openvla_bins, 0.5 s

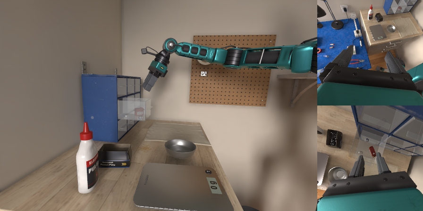R -56 -87 688, -51 85 15, -31 -35 88, 37. L 388 -141 35, -67 58 46, 51 -9 85, 94. Camera 282, 3 -99 -17

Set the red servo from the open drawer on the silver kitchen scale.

115 141 136 147 103 89 100 128 128 128 128 128 128 255
